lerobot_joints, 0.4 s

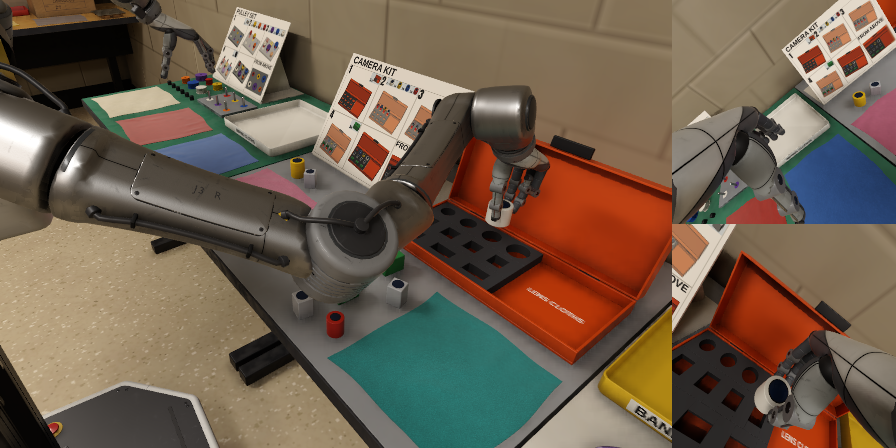R joints 53 40 -34 72 46 -68 23, 826 -314 138, -1 1 -100, 99 12 -1, 35, tips 12 11 134, 26 63 136, 7 60 136, -11 47 60. L joints 73 114 -86 113 -88 38 -160, 493 485 244, 0 0 -100, -100 0 0, 104, tips 9 10 133, 25 -112 135, 6 -113 135, -11 -113 131. Torso joints 689. Base. Camera 174 -764 585, 44 71 -56, 85 -53 0
{"right_j1.pos": 53.2, "right_j2.pos": 39.6, "right_j3.pos": -34.2, "right_j4.pos": 72.3, "right_j5.pos": 45.9, "right_j6.pos": -68.0, "right_j7.pos": 22.6, "right_grip.pos": 33, "right_thumb_x.pos": 12.0, "right_thumb_y.pos": 10.6, "right_thumb_z.pos": 134.1, "right_index_x.pos": 25.9, "right_index_y.pos": 63.0, "right_index_z.pos": 135.9, "right_middle_x.pos": 6.6, "right_middle_y.pos": 59.9, "right_middle_z.pos": 135.5, "right_ring_x.pos": -10.8, "right_ring_y.pos": 47.1, "right_ring_z.pos": 60.0, "left_j1.pos": 72.9, "left_j2.pos": 113.5, "left_j3.pos": -85.5, "left_j4.pos": 112.7, "left_j5.pos": -88.3, "left_j6.pos": 37.5, "left_j7.pos": -160.3, "left_grip.pos": 100, "left_thumb_x.pos": 8.8, "left_thumb_y.pos": 9.9, "left_thumb_z.pos": 133.1, "left_index_x.pos": 24.9, "left_index_y.pos": -112.5, "left_index_z.pos": 134.8, "left_middle_x.pos": 6.5, "left_middle_y.pos": -112.6, "left_middle_z.pos": 135.3, "left_ring_x.pos": -11.4, "left_ring_y.pos": -113.3, "left_ring_z.pos": 131.3, "t1.pos": 688.7, "forward.pos": 0.0, "left.pos": 0.0, "turn_left.pos": 0.0}

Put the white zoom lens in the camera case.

{"right_j1.pos": 61.2, "right_j2.pos": 34.6, "right_j3.pos": -36.0, "right_j4.pos": 53.1, "right_j5.pos": 46.2, "right_j6.pos": -61.8, "right_j7.pos": 17.9, "right_grip.pos": 19, "right_thumb_x.pos": 10.0, "right_thumb_y.pos": 27.6, "right_thumb_z.pos": 132.1, "right_index_x.pos": 23.7, "right_index_y.pos": 52.4, "right_index_z.pos": 132.0, "right_middle_x.pos": 6.3, "right_middle_y.pos": 54.8, "right_middle_z.pos": 133.3, "right_ring_x.pos": -10.8, "right_ring_y.pos": 47.1, "right_ring_z.pos": 60.0, "left_j1.pos": 72.9, "left_j2.pos": 113.7, "left_j3.pos": -85.5, "left_j4.pos": 112.8, "left_j5.pos": -88.2, "left_j6.pos": 37.5, "left_j7.pos": -160.4, "left_grip.pos": 100, "left_thumb_x.pos": 8.8, "left_thumb_y.pos": 9.9, "left_thumb_z.pos": 133.1, "left_index_x.pos": 24.9, "left_index_y.pos": -112.5, "left_index_z.pos": 134.8, "left_middle_x.pos": 6.5, "left_middle_y.pos": -112.6, "left_middle_z.pos": 135.3, "left_ring_x.pos": -11.4, "left_ring_y.pos": -113.3, "left_ring_z.pos": 131.3, "t1.pos": 688.7, "forward.pos": 0.1, "left.pos": -0.3, "turn_left.pos": 0.0}
